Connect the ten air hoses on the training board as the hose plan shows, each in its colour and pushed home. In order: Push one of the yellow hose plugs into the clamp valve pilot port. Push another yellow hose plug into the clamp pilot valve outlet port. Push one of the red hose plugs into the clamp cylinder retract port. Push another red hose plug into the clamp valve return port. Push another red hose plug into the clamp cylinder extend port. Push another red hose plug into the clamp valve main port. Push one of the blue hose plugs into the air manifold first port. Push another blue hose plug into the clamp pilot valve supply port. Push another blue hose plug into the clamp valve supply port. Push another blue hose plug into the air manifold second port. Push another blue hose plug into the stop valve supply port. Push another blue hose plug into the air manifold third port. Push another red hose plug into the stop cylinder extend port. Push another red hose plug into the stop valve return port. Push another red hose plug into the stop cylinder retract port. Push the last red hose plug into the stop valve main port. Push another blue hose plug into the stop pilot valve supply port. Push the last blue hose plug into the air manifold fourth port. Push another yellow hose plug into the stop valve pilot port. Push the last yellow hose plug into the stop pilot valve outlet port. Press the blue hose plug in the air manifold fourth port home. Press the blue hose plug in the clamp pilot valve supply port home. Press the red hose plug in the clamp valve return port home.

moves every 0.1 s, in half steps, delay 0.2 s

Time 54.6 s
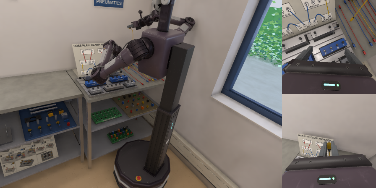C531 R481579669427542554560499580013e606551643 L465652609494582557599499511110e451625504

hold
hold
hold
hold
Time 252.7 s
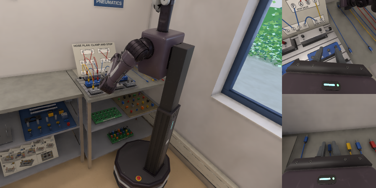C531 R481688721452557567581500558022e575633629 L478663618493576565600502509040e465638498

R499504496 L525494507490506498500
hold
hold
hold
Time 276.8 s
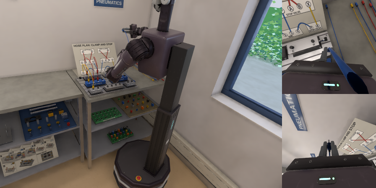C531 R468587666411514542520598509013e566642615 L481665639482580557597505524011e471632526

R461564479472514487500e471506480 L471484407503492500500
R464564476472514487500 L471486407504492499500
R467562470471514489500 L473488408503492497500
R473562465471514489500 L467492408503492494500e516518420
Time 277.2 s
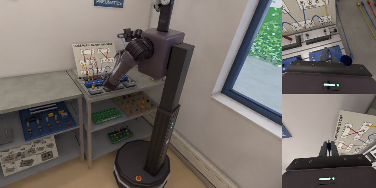C531 R458601662417532546529595486013e561643611 L475661619478579558595505530011e469638509

R476564459472514487500 L461498411505492493500
R482562454472516487500 L461502413505492493500
R488558451471516489500 L465506415503492492500
R494556446472516490500 L467508414503492492500
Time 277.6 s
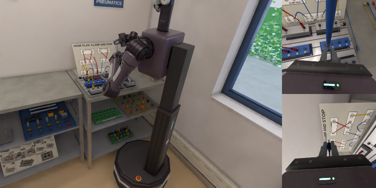C531 R452615655426550546534586462013e559644609 L467659600477578559593500536011e472642491

R494554437471516492500 L464512414503492492500
R497552435472516493500 L464512416502492493500
R499550428472518493500 L465514418502494493500
R502548425471518494500 L466512425502494493500
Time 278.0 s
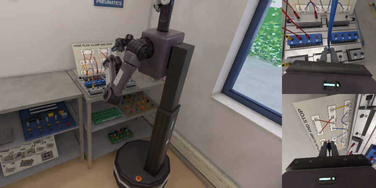C531 R450627643436564542533573440013e558644608 L459662581479578559591493541011e476641472

R503544421470518497500 L466506431500492494500
R505544420472518499500 L467502435499492496500
R506546418472518499500 L470502438497492497500
R506546415470518500500 L470500441496494498500
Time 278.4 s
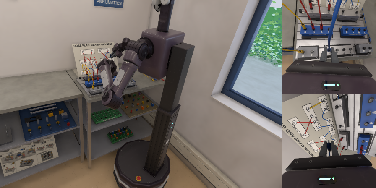C531 R449638627443575535525556421013e559645606 L451664565479578559588489546011e478635454

R508542411472520502500 L467500443497494500500
R510540410473520503500 L468500445497492500500
R511540408471518504500 L470500446496492501500
R513536407471518507500 L468494450494494505500
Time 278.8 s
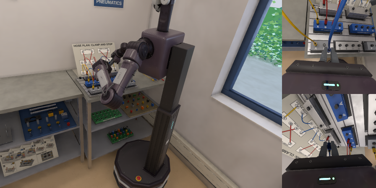C531 R450648608447581527512538408013e560645606 L444664552478580556586489550011e478627444

R513532407471518507500 L467490452494494505500
R512532413471518507500 L469488455494492505500
R511532420473518509500 L475488461493492507500
R509526432477516507500 L480488469494494508500
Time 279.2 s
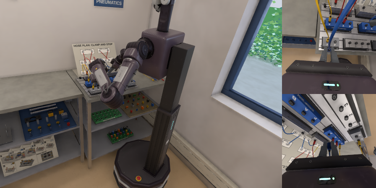C531 R452656588446583517496517402013e562645607 L436663541473581552583493555011e480620436

R508520447480512508500 L485490478495494507500
R507526458487506504500 L488492484
R507532466496502501500 L492494488
R505530482
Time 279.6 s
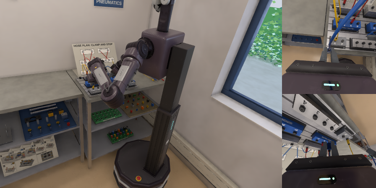C531 R454662574443582509485501401013e562645609 L431661534466581547581499559011e481616433

R503524494
R503512500 L503498500
R504502502
L503498500
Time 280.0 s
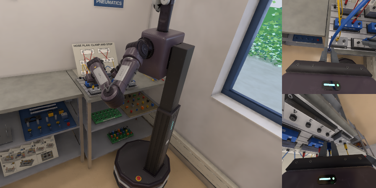C531 R454669571443582509484500401013e561643611 L430660533466582547581499559011e481616432

hold
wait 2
L504498502
R503500503 L506498503
hold
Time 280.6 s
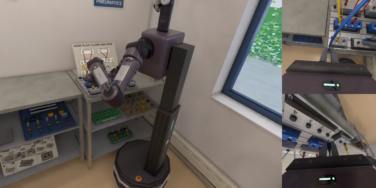C531 R454669571443582509484500401013e562644611 L430660533466581547581499559011e481616432

hold
R503498500 L503498500
hold
R503500500
R504506502
R504510502
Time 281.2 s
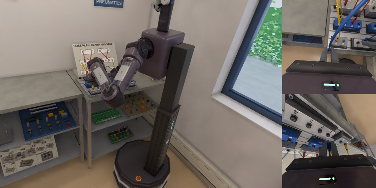C531 R454669571443582509484500401013e562644611 L431660534466581547581499559011e481616432

R504512502
R503510503
R503510503
R501510501
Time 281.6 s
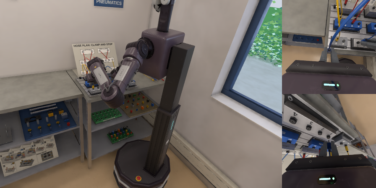C531 R455671572443582509485500401013e563644611 L431660534466581547581499559011e481616432

R503508500
R504504502
R504504502
R503506500
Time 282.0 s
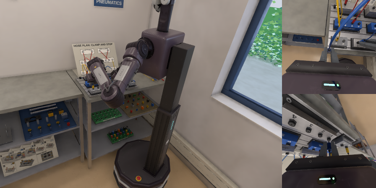C531 R455674572443582509485500401013e563644611 L431660534466581547581499559011e481616432

R503508500
R503510500
R503498500500500500500
R504494502
